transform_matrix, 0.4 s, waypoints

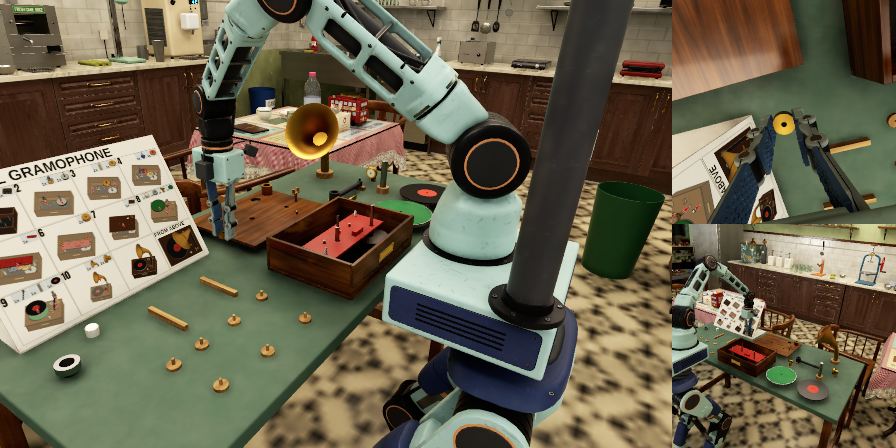R 569 5 85, 0 0 -100, -100 0 0, 23. Base. Camera -115 661 530, 46 -78 -42, -85 -52 3
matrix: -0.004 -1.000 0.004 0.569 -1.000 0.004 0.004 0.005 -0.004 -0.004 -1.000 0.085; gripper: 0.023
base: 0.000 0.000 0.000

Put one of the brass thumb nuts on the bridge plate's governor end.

matrix: -0.002 -1.000 -0.002 0.538 -1.000 0.002 0.003 -0.003 -0.003 0.002 -1.000 0.141; gripper: 0.018
